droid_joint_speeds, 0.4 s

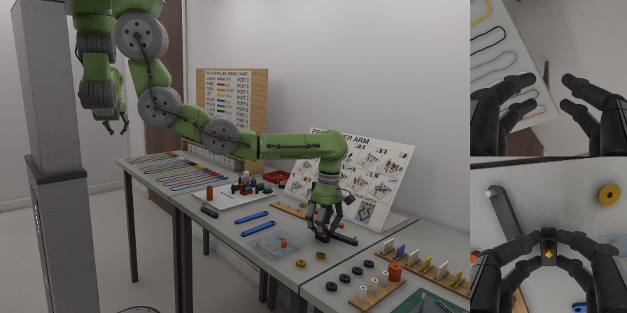R joints 34 13 39 39 144 111 -67, 492 -478 37, 0 0 -100, -100 6 0, 14, tips 18 -14 146, 18 15 146, -18 15 146, -18 -15 146. L joints 66 -22 78 61 109 161 17, 236 549 195, 0 0 -100, -91 43 0, 30, tips 18 23 147, 18 -23 147, -18 -23 146, -18 23 147. Torso joints 752. Base. Camera -246 -998 480, 59 76 -25, 79 -61 2

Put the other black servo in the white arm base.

[-0.05, -0.19, 0.43, 0.10, -0.28, 0.51, -0.16, 1.00, 0.000, 0.000, 0.000, 0.000, 0.000, 0.000, 0.000, 0.000, 0.000, 0.000, 0.000, 0.000, 0.00, 0.00, 0.00, 0.00, 0.00, 0.00, 0.00, 0.77, 0.000, 0.000, 0.000, 0.000, 0.000, 0.000, 0.000, 0.000, 0.000, 0.000, 0.000, 0.000, 0.000, 0.000, 0.000, 0.000]
